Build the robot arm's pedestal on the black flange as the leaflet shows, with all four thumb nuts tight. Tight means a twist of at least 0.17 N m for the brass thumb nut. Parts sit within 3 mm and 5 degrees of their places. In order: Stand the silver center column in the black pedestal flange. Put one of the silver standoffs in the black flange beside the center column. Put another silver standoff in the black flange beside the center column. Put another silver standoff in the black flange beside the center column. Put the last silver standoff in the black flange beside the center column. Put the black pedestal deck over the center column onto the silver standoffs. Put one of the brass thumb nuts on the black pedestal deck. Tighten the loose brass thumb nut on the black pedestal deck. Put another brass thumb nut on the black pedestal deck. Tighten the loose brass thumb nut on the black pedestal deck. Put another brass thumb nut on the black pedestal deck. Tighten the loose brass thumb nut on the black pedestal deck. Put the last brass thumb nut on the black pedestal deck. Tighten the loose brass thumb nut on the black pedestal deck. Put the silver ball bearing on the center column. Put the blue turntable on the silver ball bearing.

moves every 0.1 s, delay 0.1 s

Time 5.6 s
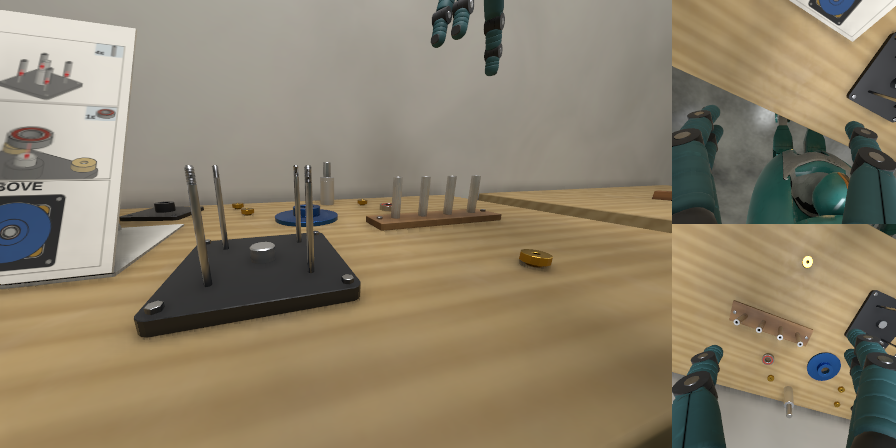C515 R546465338500600500423500436126t500425646i512574647m488574647e598413285 L438484255500600501577499564126t500575645i512426647m488426647e384444211

L487497485
L495499495
hold
hold
hold
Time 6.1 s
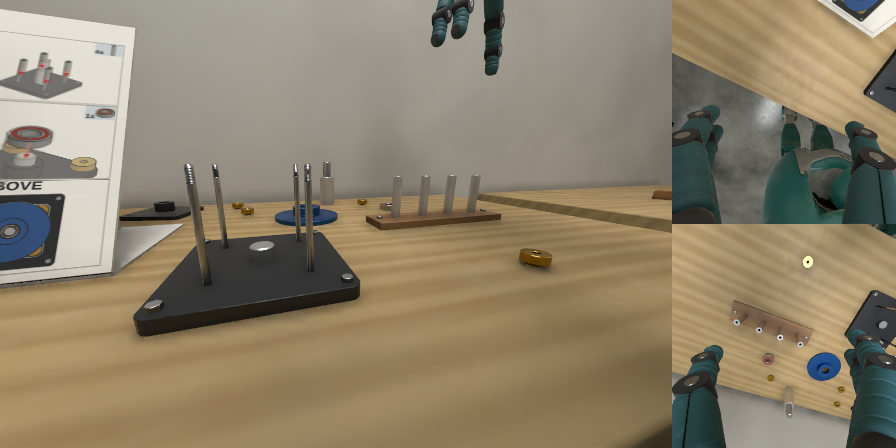C515 R546464338500600500423500436126t500425646i512574647m488574647e597413285 L433482249500600500577500564126t500575645i512426647m488426647e381444199

hold
R501500502500500501500
R503500505500500502500
R506501509500499504500e510510507
R507502512499499505500e514515512
R508504515499499506500e514518514
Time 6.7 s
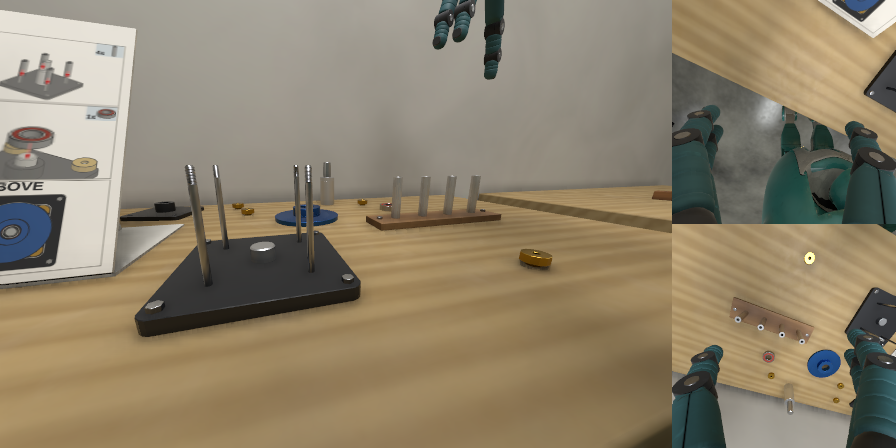C515 R547465341495600500424496435126t500425646i512574647m488574647e600415286 L433483249500600500577500564126t500575645i512426647m488426647e381444200

R509506518499498507500e513521515 L500500500
R508508521499497508500e513525519
R506510523499497507500e511527523
R502513524498496507500e507528526
R498516525497494507500e502529529
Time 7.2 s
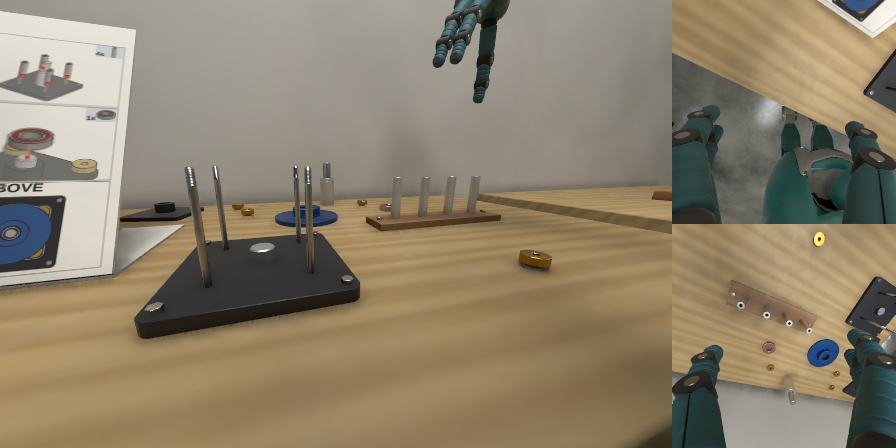C515 R551469352482598497428484432126t500425646i512574647m488574647e607427296 L433483249500600500577500564126t500575645i512426647m488426647e381444199

R493518525498493505500e497529531
R488519525498492504500e492527533
R482518525498491503500e486524534
R477516524499490501500e480520533
R472514522500489499500e475517532
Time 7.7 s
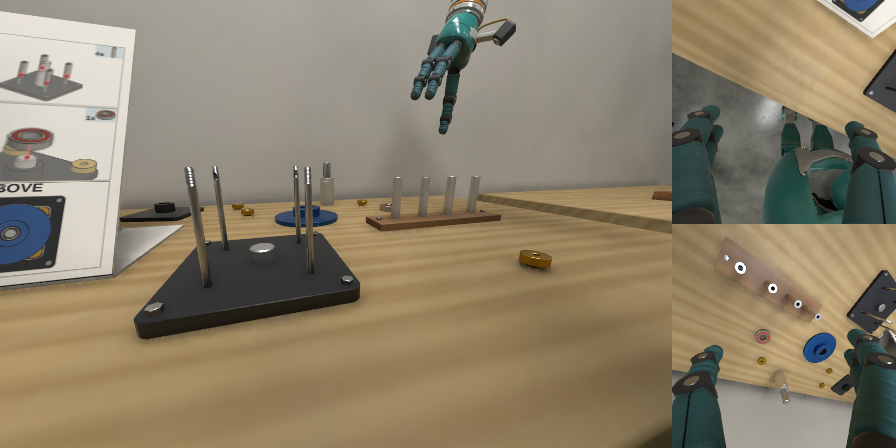C515 R545479366474596489441475423126t500425646i512574647m488574647e604442313 L433483249500600500577500564126t500575645i512426647m488426647e381444199

R469510519501489498500e471512529
R468505517502489497500e468504526
R466500515504488496500e465500524
R467496513505489495500e465496520
R469493511505490494500e466492515
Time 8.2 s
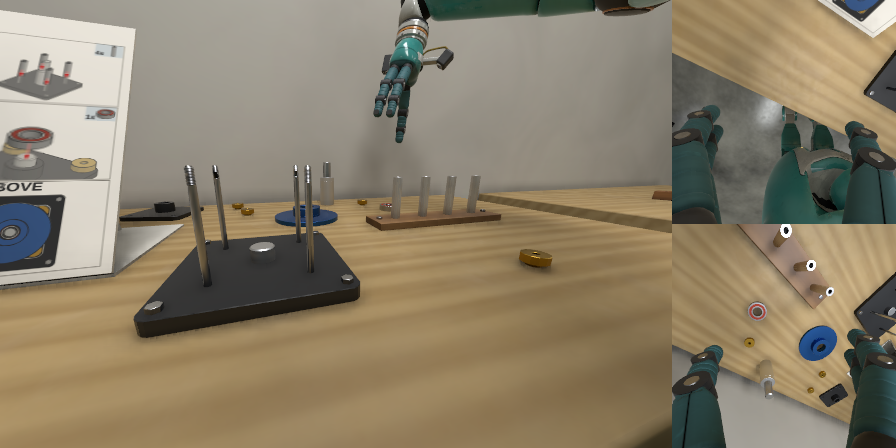C515 R528482375482597487458480411126t500425646i512574647m488574647e588447329 L433483249500600500577500564126t500575645i512426647m488426647e381444200

R472489509506492494500e468488511
R476488507506493494500e472488507
R479486506506493494500e474487504
R483486504506495494500e478487502
R487488503505496495500e483488500
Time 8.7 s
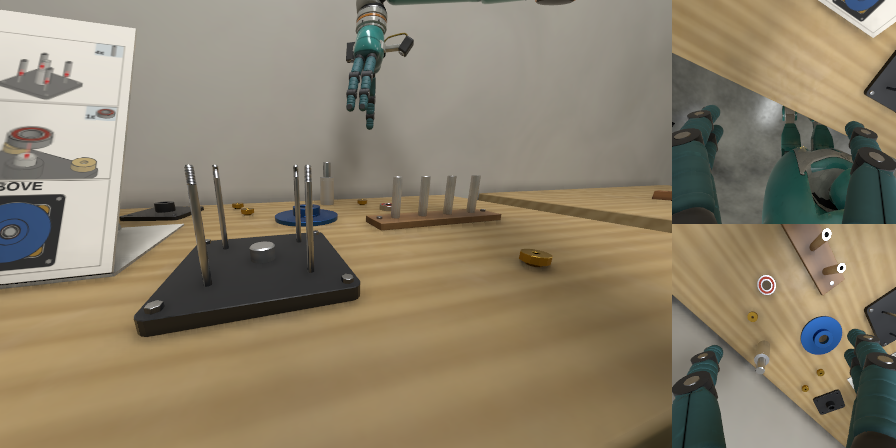C515 R514475380495600495470494405126t500425646i512574647m488574647e571441335 L433482249500600500577500564126t500575645i512426647m488426647e381444200

R491490502504497497500
R494493501502498498500
R497497501
hold
hold
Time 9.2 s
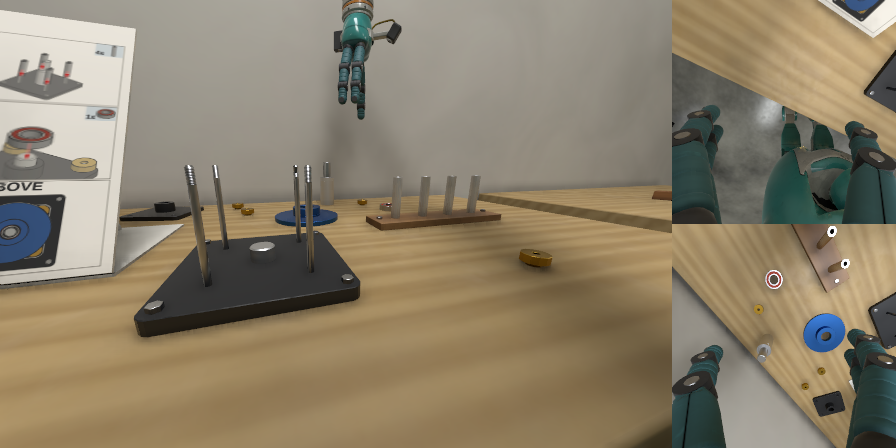C515 R511472381500600500474500404126t500425646i512574647m488574647e564437335 L433482249500600500577500564126t500575645i512426647m488426647e381444200

hold
R493505508500497500500t500507500i500493500m500493500
R486512517500494500500t500512500i500488500m500488500
R479521525500492500500t500511500i500489500m500489500
R476528529501490500500t500509499i500490499m500490499
R476532528501490500500t500507500i500489500m500489500
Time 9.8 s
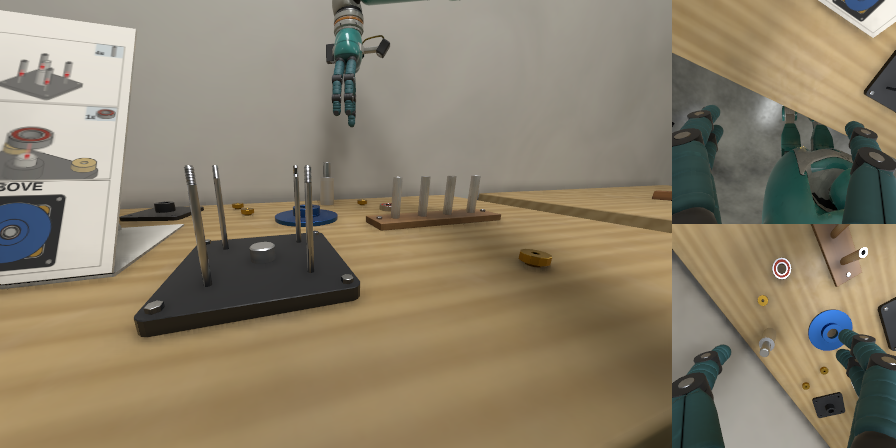C515 R506476388500600499481499402110t500436646i512563647m488563647e556439337 L433482249500600500577500564126t500575645i512426647m488426647e381444200

R480531523501491500500t500506500i500489500m500489500
R486525517501491500500t500506500i500488500m500488500
R491517512501492500500t500507500i500489500m500489500
R496509506t500507500i500489500m500489500
Rt500508500i500488500m500488500
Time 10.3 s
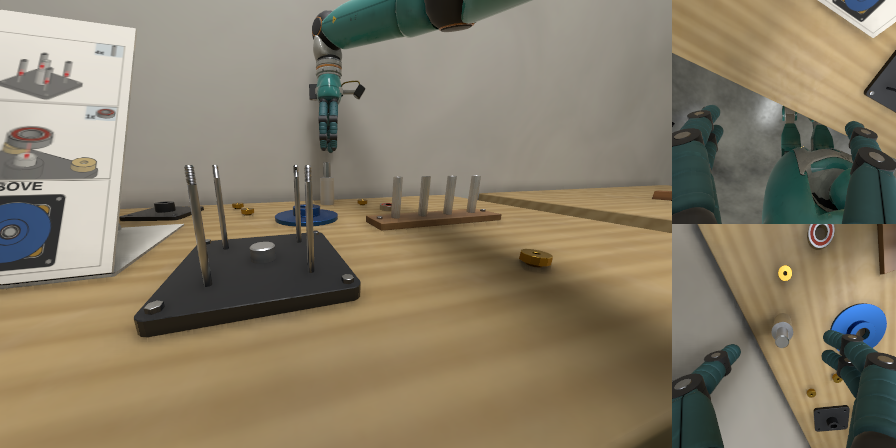C515 R496491399500600500498500400085t500445646i512547647m488547647e540447340 L433482249500600500577500564126t500575645i512426647m488426647e381444200

Rt500508500i500489500m500489500
R500499500t500509500i500495500m500495500
Rt500509500i500496500m500496500
Rt500509500
Rt500502499i500496499m500496499
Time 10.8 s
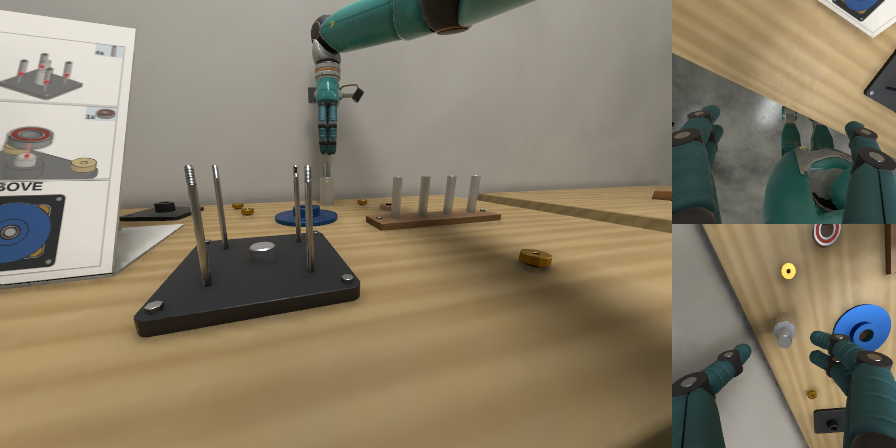C515 R496491399500600500499500400061t500457646i512535647m488535647e539447340 L433482249500600500577500564126t500575645i512426647m488426647e381444200

Rt500512498i500489498m500489498
Rt500503500i500498500m500498500
R499507500t500513498i500493499m500493499
R497520500t500499501i500505501m500505501
R497532500
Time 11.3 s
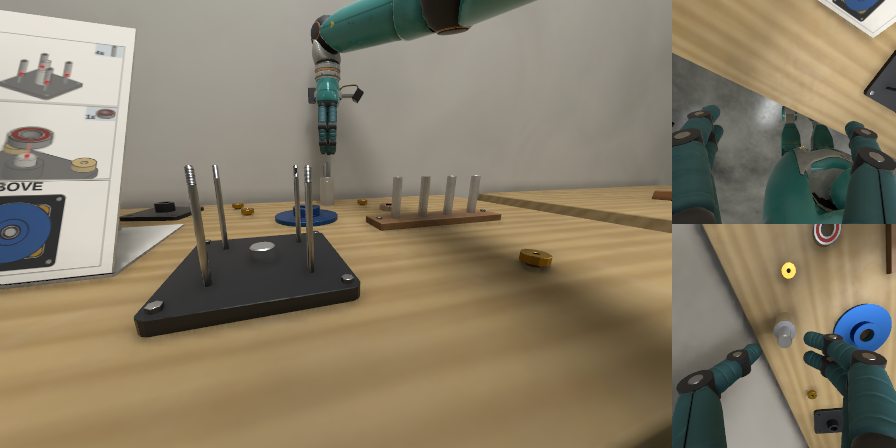C515 R496493399500600500499500400044t500468645i512528646m488528646e540447340 L433482249500600500577500564126t500575645i512426647m488426647e381444200

R499538501
R500535500499500501500
R500525500
R500514500
hold
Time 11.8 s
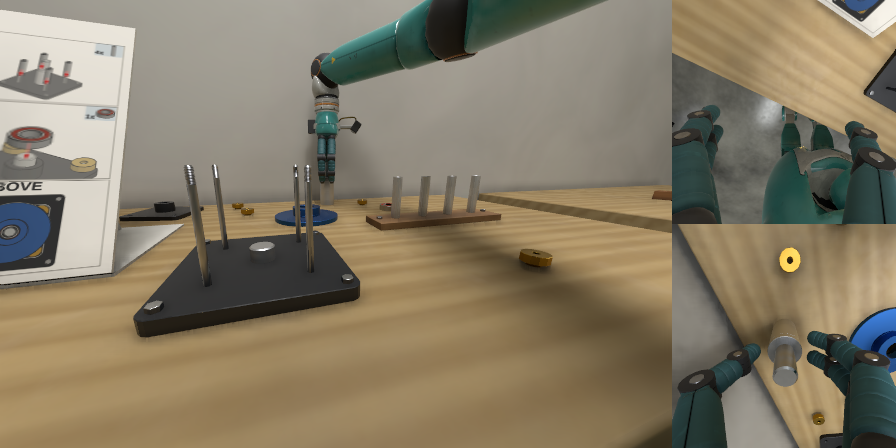C515 R495510399500600500499499400049t500466646i512532647m488532647e543455342 L433482249500600500577500564126t500575645i512426647m488426647e381444200

R500501500
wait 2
Rt500505500i500495500m500495500
hold
Rt500505500i500495500m500495500
Rt500506500i500495500m500495500
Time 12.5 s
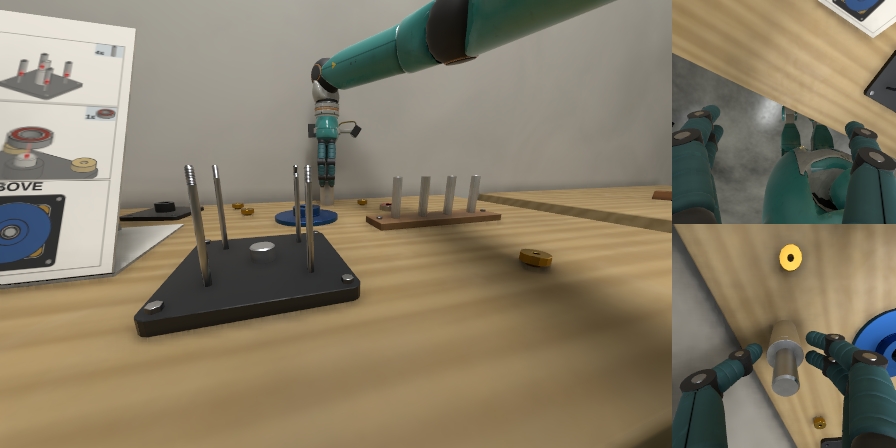C515 R495511399500600500499500400043t500469646i512530647m488530647e543455342 L433482249500600500577500564126t500575645i512426647m488426647e381444200

Rt500506500i500495500m500495500
Rt500506500i500495500m500495500
Rt500506500i500495500m500495500
Rt500500499i500495500m500498500
Rt500503499i500499500
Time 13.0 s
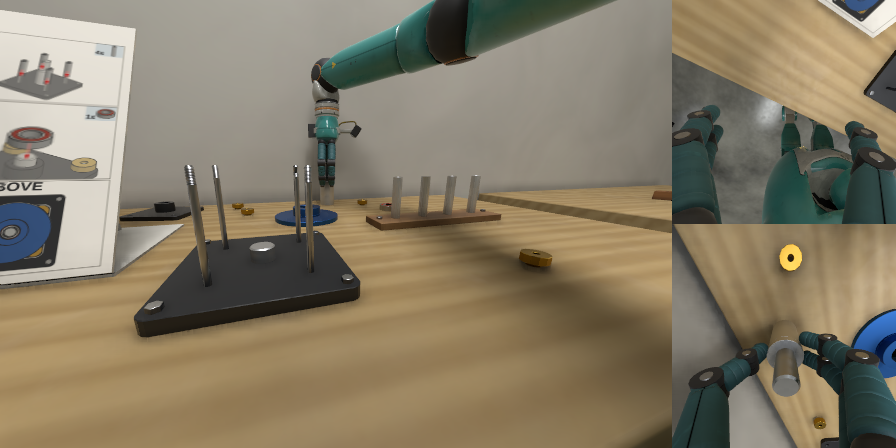C515 R495511399500600500499500400030t500476646i512523647m488524647e543455342 L433482249500600500577500564126t500575645i512426647m488426647e381444200

Rt500511497i500494498m500493498
Rt500519493i500488496m500487496
Rt500523491i500484494m500483494
Ri500483494m500482494
R500494499
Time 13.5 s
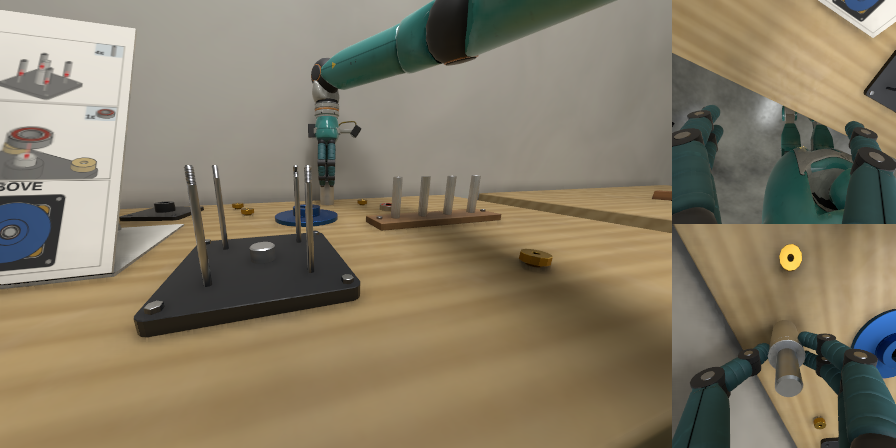C515 R495511399500600499499499400027t500478645i512522647m488523647e543455342 L433482249500600500577500564126t500575645i512426647m488426647e381444200

R500482498500499500500
R499470490501498500500e506482497
R497461477500497500500e515476495 Le501499500
R496461463500497500500
R496469453500497499500
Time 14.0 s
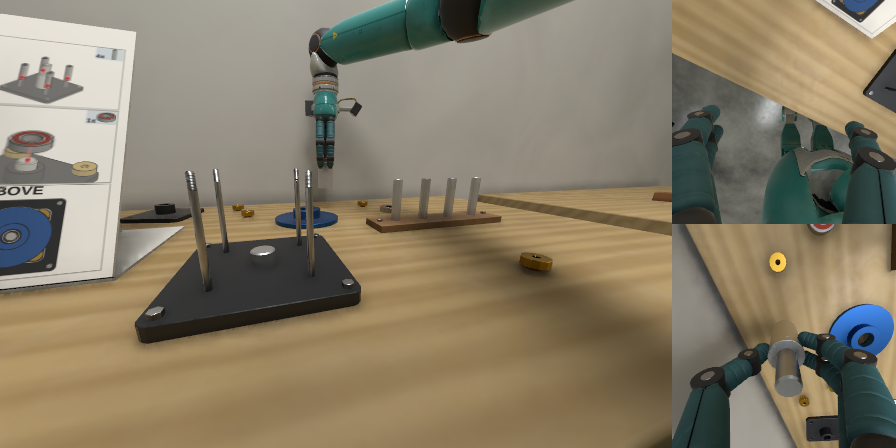C515 R494498392500600500502500400027t500478645i512522646m488523647e546448341 L433483249500600500577500564126t500575645i512426647m488426647e381443199

R493468447500496500500
R493476442499495500500
R493479441499495500500
R493482441499496500500
R492485441499495500500
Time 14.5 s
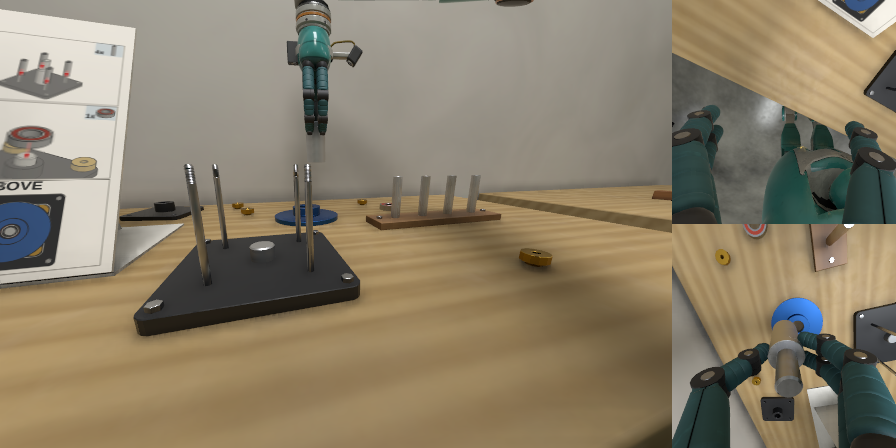C515 R490484362500600501511501401027t500478645i512522646m488523647e559440337 L433482249500600500577500564126t500575645i512426647m488426647e381443199

R492488440499495500500e502488495
R491491439499495500500e498487495
R491493438499495500500
R491499438499495500500
R490504438499496500500
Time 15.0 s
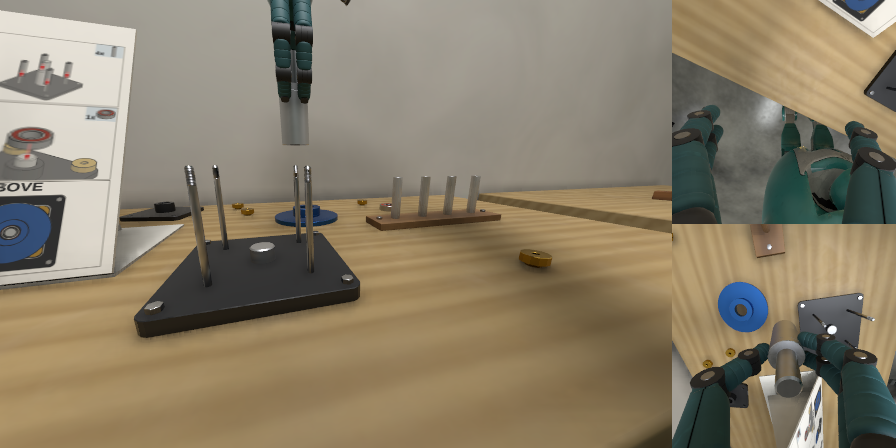C515 R486479330500600501520501402027t500478645i512522646m488523647e560435335 L433483249500600500577500564126t500575645i512426647m488426647e381443199

R491513443499496500500
R493522450499496500500
R495527463499497500500
R497527481499497501500e491504502
R499521492e497504502
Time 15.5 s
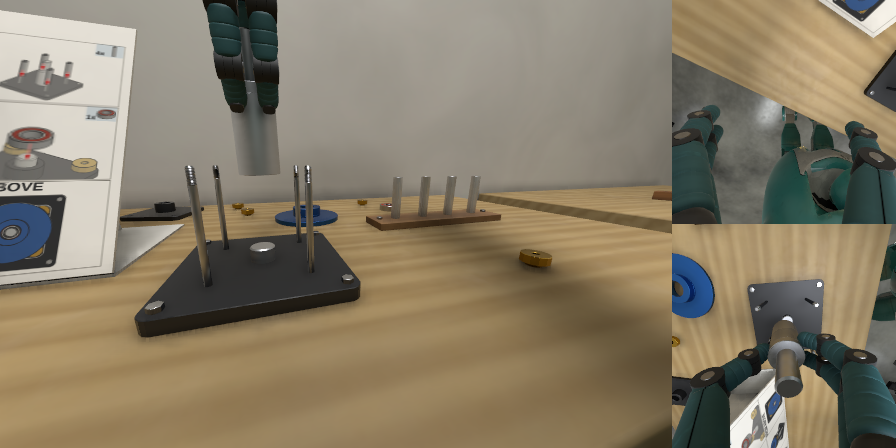C515 R482489304500600501526501404027t500478645i512522646m488523647e550433335 L433483249500600500577500564126t500575645i512426647m488426647e381443199

R500510498
R500501499499500500500
hold
hold
R500508502499500500500
